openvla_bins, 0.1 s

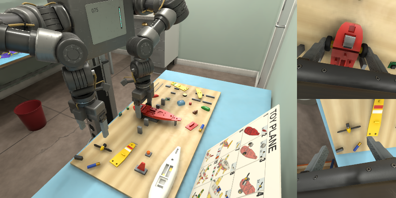R -191 106 649, 5 82 57, 90 21 -38, 91. L -19 47 851, 3 82 57, 48 -51 71, 88. Camera 1364, -4 -82 -56

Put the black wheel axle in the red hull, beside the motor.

128 128 128 128 128 128 211 128 129 128 128 128 128 180
